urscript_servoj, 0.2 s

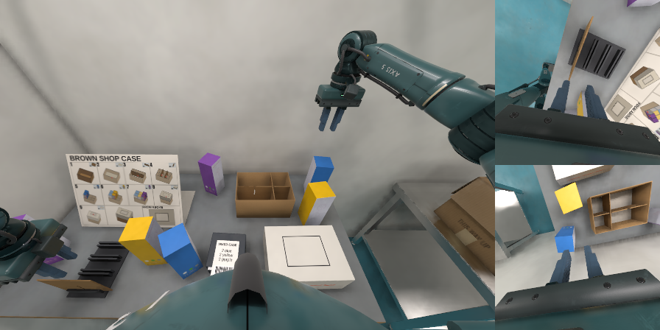R joints 96 32 -80 59 -92 104 -153, 588 -256 385, -1 1 -100, -1 100 1, 26. L joints 89 108 -108 126 -101 75 -63, 252 451 192, 0 0 -100, 99 13 0, 30. Torso joints 471. Base. Head 0 42. Camera 113 0 646, 74 0 -67, 0 -100 0
servoj([1.6798, 0.5522, -1.3939, 1.0310, -1.6031, 1.8227, -2.6648]) # right
rq_move(195) # right
servoj([1.5614, 1.8811, -1.8832, 2.2004, -1.7627, 1.3136, -1.0990]) # left
rq_move(186) # left
set_torso([0.471])
set_base([0.000, 0.000, 0.0000])
set_head([-0.0001, 0.7314])

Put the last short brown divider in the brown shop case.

servoj([1.6769, 0.5525, -1.3951, 1.0304, -1.6044, 1.8197, -2.6655]) # right
servoj([1.5471, 1.9335, -1.9058, 2.1689, -1.7721, 1.2756, -1.3182]) # left
set_torso([0.473])
set_base([0.000, 0.000, 0.0004])
set_head([0.0023, 0.7313])
